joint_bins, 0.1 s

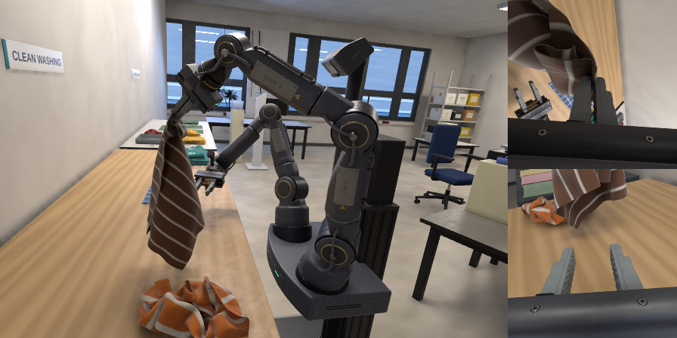R joints 52 18 33 119 62 60 46, 428 -151 939, 36 91 -20, 93 -37 0, 38. L joints -34 11 -5 61 -3 72 -97, 497 67 1242, 55 -49 -68, 63 -29 72, 3. Torso joints 377. Base. Camera 455 839 1318, -21 -94 -28, -98 19 7

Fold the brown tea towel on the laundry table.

128 128 128 128 128 128 128 95 121 131 126 126 115 129 146 0 128 128 128 128
